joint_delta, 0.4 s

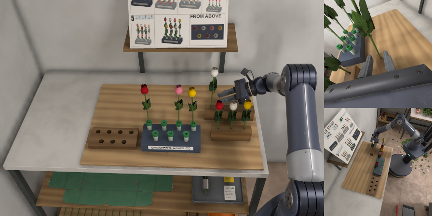R joints 43 65 63 -110 -74 55, 613 -240 936, 63 65 -43, 72 -70 0, 28. Torso joints 529. Base. Camera -80 624 2014, 55 -42 -72, -65 -76 -5

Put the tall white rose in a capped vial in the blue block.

R483500500509512505500 B500500500
